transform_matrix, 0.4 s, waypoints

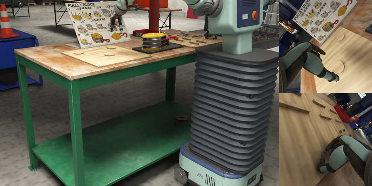R 395 -340 856, 0 0 -100, 87 48 0, 16, tips 14 19 90, 14 60 91, 6 36 62. L 425 494 995, 0 -1 -100, -100 0 0, 48, tips 13 2 105, 12 -81 106, 5 -37 62. Base. Camera -866 1477 1248, 70 -62 -35, -66 -75 1
right matrix: -0.484 0.875 0.002 0.395 0.875 0.484 0.003 -0.340 0.002 0.003 -1.000 0.856; gripper: 0.016; thumb: 0.014 0.019 0.090; index: 0.014 0.060 0.091; middle: 0.006 0.036 0.062
left matrix: 0.003 -1.000 0.003 0.425 -1.000 -0.003 -0.007 0.494 0.007 -0.003 -1.000 0.995; gripper: 0.048; thumb: 0.013 0.002 0.105; index: 0.012 -0.081 0.106; middle: 0.005 -0.037 0.062
base: 0.000 0.000 0.000

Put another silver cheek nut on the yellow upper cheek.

right matrix: -0.485 0.875 0.000 0.395 0.875 0.485 0.002 -0.341 0.002 0.001 -1.000 0.856; gripper: 0.009; thumb: 0.014 0.026 0.089; index: 0.014 0.054 0.090; middle: 0.006 0.036 0.060
left matrix: 0.003 -1.000 0.003 0.426 -1.000 -0.003 -0.006 0.494 0.006 -0.003 -1.000 0.995
